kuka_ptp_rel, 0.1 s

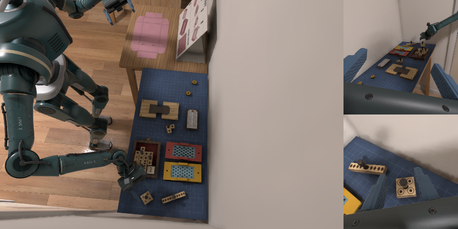R joints 13 78 -41 93 13 -59 -79, 439 -634 87, 44 -68 -59, -84 -55 0, 46. L joints 0 35 13 131 -73 64 -63, 374 154 332, 34 -94 -7, -89 -29 -34, 110. Torso joints 445. Base. Camera 503 -697 1016, 8 42 -90, 99 -9 5

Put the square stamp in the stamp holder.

; hold
